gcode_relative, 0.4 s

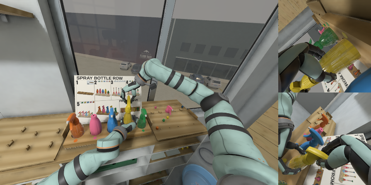R 535 -231 209, 0 -2 -100, 44 90 -1, 10, tips 12 27 104, 18 49 106, 3 50 104. L 520 -227 106, 94 -28 -17, 28 96 0, 43, tips 12 -10 104, 18 -68 106, 3 -63 105. Base. Head -31 19. Camera 183 -51 488, 72 -49 -49, -51 -85 10

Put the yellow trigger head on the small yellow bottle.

T1 G91 G1 X-0.5 Y-0.3 Z-10.4 A0.0 B0.0 C-3.7 S0.0
T2 G91 G1 X0.0 Y0.0 Z0.0 A0.0 B0.0 C0.0 S28.3
